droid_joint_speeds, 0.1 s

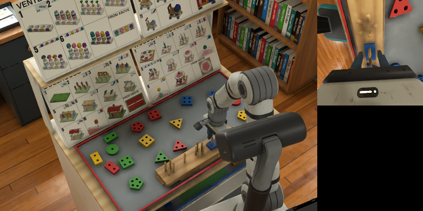R joints 4 15 134 0 30 -105, 422 -22 903, 0 0 -100, 98 20 0, 44. Torso joints 480. Base. Camera -503 559 2299, 63 -24 -74, -38 -92 -3

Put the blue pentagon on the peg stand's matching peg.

[0.05, -0.24, -0.25, 0.00, 0.51, -0.05, 0.60, -0.001, 0.000, 0.000, 0.00]
